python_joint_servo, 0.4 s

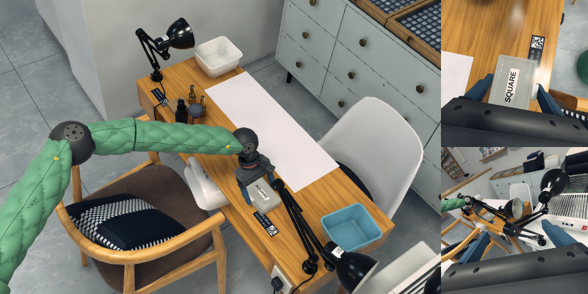R joints 39 51 -24 122 -115 55 15, 784 -232 304, 70 61 -38, 61 -78 -12, 110. L joints 91 43 -109 67 -58 59 -79, 975 347 39, 10 -42 -90, -99 0 -11, 87. Torso joints 578. Camera 356 -243 1373, 37 49 -79, 83 -56 4
right.servo_j([0.686, 0.891, -0.420, 2.128, -2.001, 0.958, 0.258])
right.gripper.move(0.110)
left.servo_j([1.591, 0.752, -1.910, 1.172, -1.006, 1.035, -1.375])
left.gripper.move(0.087)
torso.move(0.578)

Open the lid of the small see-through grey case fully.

right.servo_j([0.687, 0.890, -0.420, 2.128, -2.000, 0.958, 0.258])
left.servo_j([1.575, 0.630, -1.905, 0.935, -0.890, 1.364, -1.370])
left.gripper.move(0.079)
